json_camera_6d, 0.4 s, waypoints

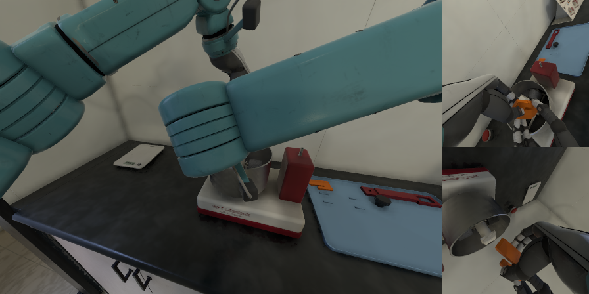R 32 -40 352, 63 -23 75, -76 5 65, 48, tips 15 14 125, 22 77 125, 5 78 125. L 38 -73 350, -7 93 36, -61 24 -75, 2, tips 15 -40 124, 19 -57 125, 5 -57 125. Base. Head 0 29. Camera 451, 0 -87 -49
{"right": {"position": [0.032, -0.040, 0.352], "rotation": [0.191, 0.972, 0.141, -0.757, 0.054, 0.651], "gripper": 0.048, "thumb": [0.015, 0.014, 0.125], "index": [0.022, 0.077, 0.125], "middle": [0.005, 0.078, 0.125]}, "left": {"position": [0.038, -0.073, 0.350], "rotation": [0.785, 0.276, -0.555, -0.615, 0.239, -0.752], "gripper": 0.002, "thumb": [0.015, -0.040, 0.124], "index": [0.019, -0.057, 0.125], "middle": [0.005, -0.057, 0.125]}, "base": [0.000, 0.000, 0.000], "head": [0.001, 0.514]}

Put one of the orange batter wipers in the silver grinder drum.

{"right": {"position": [0.028, -0.039, 0.348], "rotation": [0.190, 0.972, 0.141, -0.756, 0.054, 0.652], "gripper": 0.056, "thumb": [0.015, 0.010, 0.125], "index": [0.022, 0.081, 0.125], "middle": [0.005, 0.083, 0.125]}, "left": {"position": [0.037, -0.073, 0.350], "rotation": [0.777, 0.275, -0.567, -0.626, 0.239, -0.742], "gripper": 0.000, "thumb": [0.019, -0.065, 0.112], "index": [0.020, -0.039, 0.117], "middle": [0.004, -0.049, 0.121]}, "base": [0.000, -0.001, 0.000], "head": [0.002, 0.514]}
